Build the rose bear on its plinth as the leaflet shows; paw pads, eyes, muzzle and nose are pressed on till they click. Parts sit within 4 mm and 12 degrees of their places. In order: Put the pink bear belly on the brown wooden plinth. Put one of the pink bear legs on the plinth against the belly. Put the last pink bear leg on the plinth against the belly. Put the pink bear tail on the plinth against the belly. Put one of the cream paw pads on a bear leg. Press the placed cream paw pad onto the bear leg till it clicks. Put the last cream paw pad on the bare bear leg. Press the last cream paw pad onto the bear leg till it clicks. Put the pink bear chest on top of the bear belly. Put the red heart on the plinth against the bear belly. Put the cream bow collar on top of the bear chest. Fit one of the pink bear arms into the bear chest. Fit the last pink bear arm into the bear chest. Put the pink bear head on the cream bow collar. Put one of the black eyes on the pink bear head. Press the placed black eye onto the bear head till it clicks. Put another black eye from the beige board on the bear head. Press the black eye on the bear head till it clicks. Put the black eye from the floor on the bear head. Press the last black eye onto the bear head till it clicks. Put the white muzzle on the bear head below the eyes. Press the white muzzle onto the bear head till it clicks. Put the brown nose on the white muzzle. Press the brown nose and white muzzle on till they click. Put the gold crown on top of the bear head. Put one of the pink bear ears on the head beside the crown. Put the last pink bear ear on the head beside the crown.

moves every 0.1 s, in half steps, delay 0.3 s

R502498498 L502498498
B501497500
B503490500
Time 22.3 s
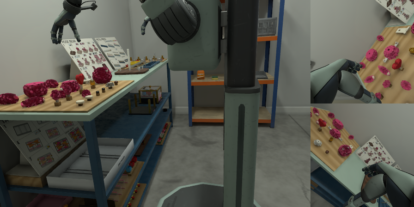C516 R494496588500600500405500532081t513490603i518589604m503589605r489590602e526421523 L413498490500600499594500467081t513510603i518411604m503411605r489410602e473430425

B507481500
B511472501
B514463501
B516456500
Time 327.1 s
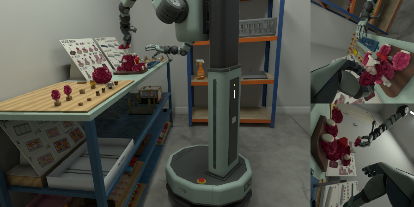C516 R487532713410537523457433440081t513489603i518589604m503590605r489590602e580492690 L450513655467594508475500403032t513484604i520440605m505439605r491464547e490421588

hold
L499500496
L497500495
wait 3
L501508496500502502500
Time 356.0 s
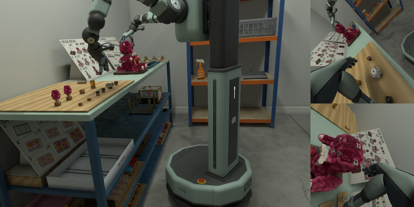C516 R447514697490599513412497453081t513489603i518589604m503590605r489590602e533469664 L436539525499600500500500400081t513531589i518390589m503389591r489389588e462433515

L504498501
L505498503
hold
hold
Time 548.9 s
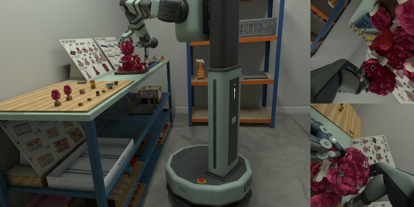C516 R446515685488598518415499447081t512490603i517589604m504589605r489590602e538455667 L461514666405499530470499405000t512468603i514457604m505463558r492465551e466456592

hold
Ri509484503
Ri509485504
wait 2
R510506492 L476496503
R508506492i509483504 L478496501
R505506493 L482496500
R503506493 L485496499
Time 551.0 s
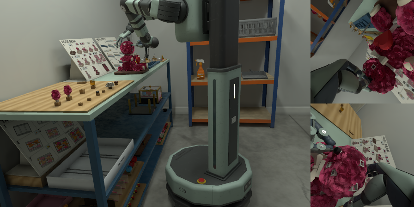C516 R442515685488598517417499445081t512490603i524577607m504589605r489590602e533460662 L462513664404498529471499404000t513466603i514457604m505463558r492465551e467455592

Ri499500500
Ri499500500
Ri499501500
Ri498508499
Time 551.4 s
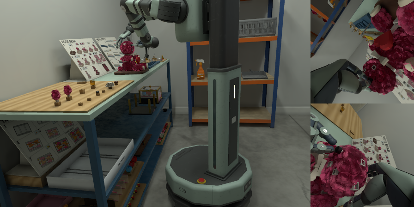C516 R443516685488598517417499444081t512490603i520577607m504589605r489590602e533461662 L462513665404498529471499404000t513469604i514453605m505463562r492466555e467455593

Ri498510498 Lt500499501
Ri499509497
hold
Ri500503499
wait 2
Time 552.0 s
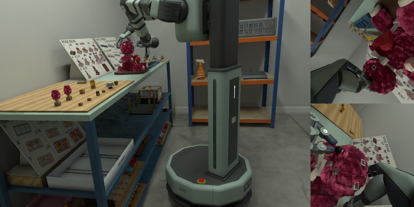C516 R443516685488598517417499444081t512490603i518586605m504589605r489590602e533461662 L462513665404498529471499404000t513469605i513453605m505463562r492466555e467455593

hold
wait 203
R502500498
R495500497
R493498497
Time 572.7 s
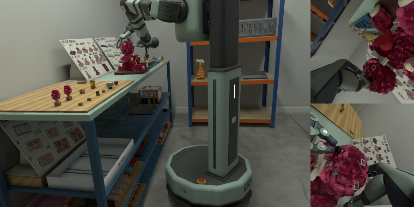C516 R443516685488598517417499444081t512489603i518589604m504589605r489590602e533461662 L462513665404498529471499404000t513468605i513453605m505463562r492466555e467455593

R495496495
R499498494
R503498495
hold
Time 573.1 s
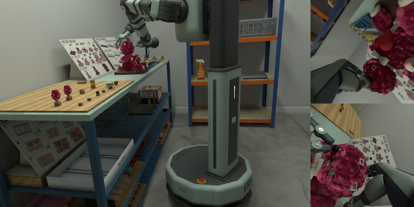C516 R441516686488598517417499444081t512489603i518589604m504589605r489590602e530466658 L462513665404498529471499404000t513468605i513453605m505463562r492466555e467455593

hold
hold
hold
hold
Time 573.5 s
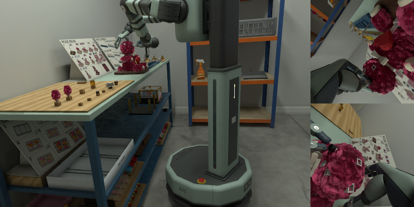C516 R440516686488598517417499444081t512489603i518589604m504589605r489590602e528470656 L462513665404498529471499404000t513468605i513453605m505463562r492466555e467455593

hold
hold
R507498494
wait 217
Lt500503500i500497500
Lt500506500i499494500
Lt500509500i499491500
hold
hold
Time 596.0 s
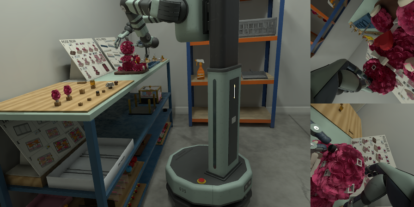C516 R440516685488598517417499444081t512489603i518589604m504589605r489590602e528470656 L462513665404498529471499404000t513469605i513452605m505463562r492466555e467455593

hold
hold
hold
hold
hold
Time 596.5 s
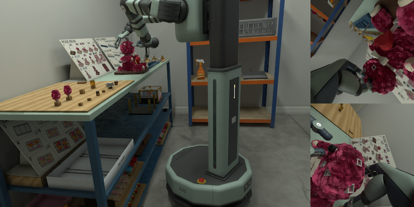C516 R440516685488598517417499444081t512489603i518589604m504589605r489590602e528470656 L462513665404498529471499404011t513477605i513444605m505463562r492466555e467455593

hold
L500500498
L496500501
L492498502
L492498502
L496498501
L498500500
hold
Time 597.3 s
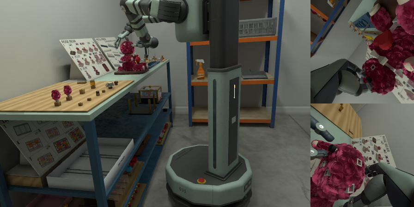C516 R440516685488598517417499444081t512489603i518589604m504589605r489590602e528470656 L461513665404498529471499404011t513477605i513444605m505463562r492466555e467455592

L500500498
hold
hold
hold
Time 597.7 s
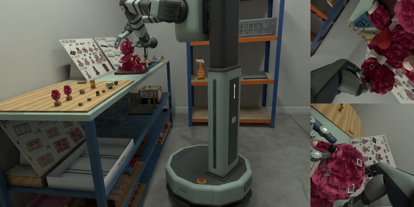C516 R440516685488598517417499444081t512489603i518589604m504589605r489590602e528470656 L460514665404498529471499404011t513477605i513444605m505463562r492466555e466456592

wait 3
Lt500495500i500503500
Lt500493500i500505500
hold
Lt500494500i501505500
Lt500497499i500502499
Lt500493498i501507498m500500498r500500499
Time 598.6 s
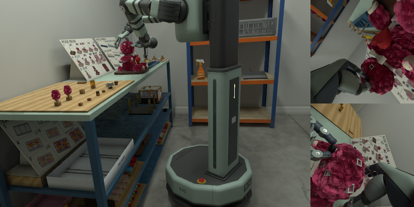C516 R440516685488598517417499444081t512489603i518589604m504589605r489590602e528470656 L460514665404498529471499404007t513474605i513446605m505463562r492466555e466456592

R507498496 Lt501492497m500500497r500500497
Lt500491497i501508498
Lm500500497
Lt501492498r500500498
Lm500500497r500500498
hold
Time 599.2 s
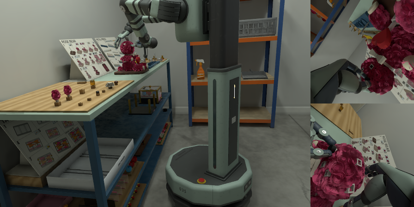C516 R440515685488598517417499444081t512489603i518589604m504589605r489590602e528470656 L460514665404498529471499404003t513471605i513448605m505463560r492466553e466456592

Lm500500497r500500498
hold
hold
Lm500500499r500499499
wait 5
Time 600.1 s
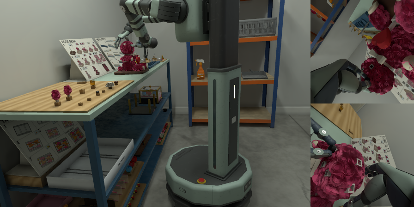C516 R440515686488598517417499444081t512489603i518589604m504589605r489590602e528470656 L460514665404498529471499404003t513471605i513448605m505463555r492465548e466456592

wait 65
Lt502492498r500499499
hold
hold
hold
hold
hold
hold
hold
hold
hold
hold
L503498497
hold
L504498499
L506498499
hold
hold
hold
hold
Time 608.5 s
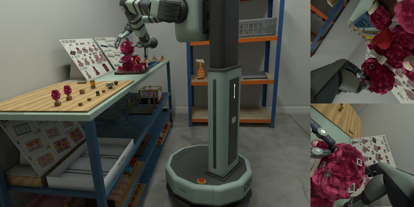C516 R440516686488598517417499444081t512489603i518589604m504589605r489590602e528470656 L460514665404498529471499404003t513471605i513448605m505463555r492464548e466455592

hold
Lt500494498i501506498
hold
hold
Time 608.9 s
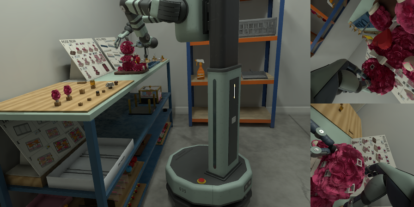C516 R440515685488598517417499444081t512489603i518589604m504589605r489590602e528469656 L461513665404498529471499404000t514469605i513451605m505463554r492464548e466455592

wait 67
Lt499495498
hold
hold
hold
hold
hold
hold
hold
hold
Lt501495499
hold
hold
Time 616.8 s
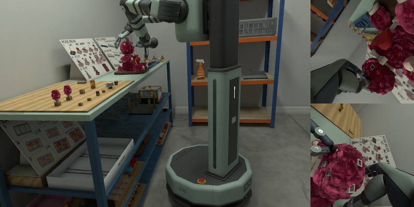C516 R440515685488598517417499444081t512489603i518589604m504589605r489590602e528470656 L461513665404498529471499404000t513467603i514453604m505463554r492464548e466456592

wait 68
L500498498500508500500
L500498498500516500500t500499500i500501500m500500501r500501501
L500500498500518500500t500506501i499495501m500499503r500501504
L498500498500516500500t500511501i499490501m500500504r500500505
L496500499500510500500t500512501i499490501m500501507r500501505
